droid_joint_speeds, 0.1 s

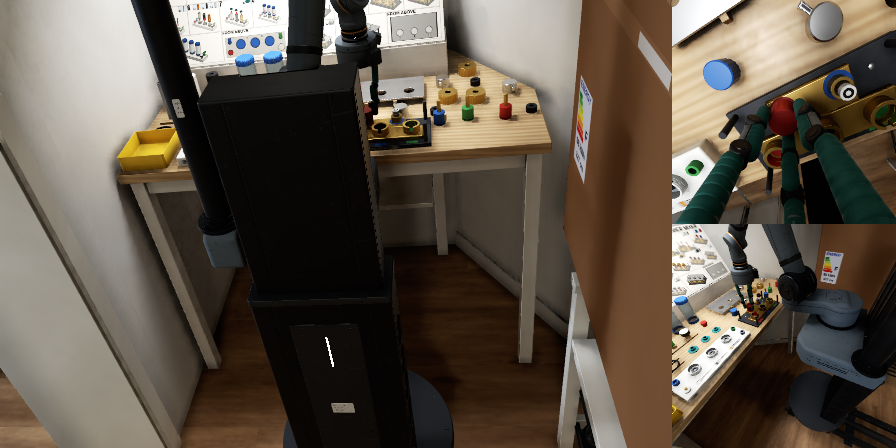R joints -13 27 22 121 -11 42 139, 512 -40 878, 0 0 -100, 28 -96 0, 35. Torso joints 712. Base. Camera -930 -234 1632, 78 18 -60, 11 -98 -15

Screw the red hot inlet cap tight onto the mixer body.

[-0.02, 0.02, 0.00, -0.01, 0.00, 0.00, 0.17, 0.61, 0.000, 0.000, 0.000, 0.00]
